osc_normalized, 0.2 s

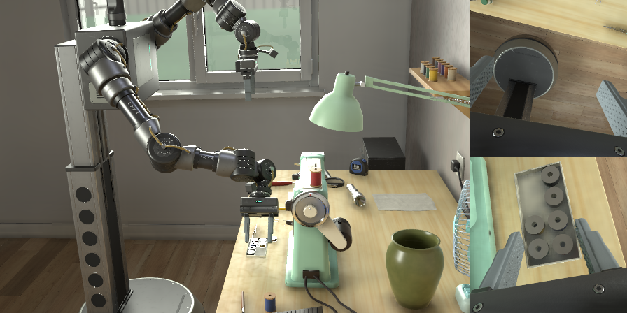R 573 -487 62, -1 -64 -77, -100 1 0, 55. L 522 -81 412, 0 0 -100, 0 -100 0, 110. Camera 732 -1972 791, -14 94 -30, 99 13 -5

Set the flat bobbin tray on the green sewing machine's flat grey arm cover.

[0.007, 0.010, 0.028, 0.000, 0.000, 0.203, 0.20, 0.000, 0.000, 0.000, 0.000, 0.000, 0.000, -1.00]
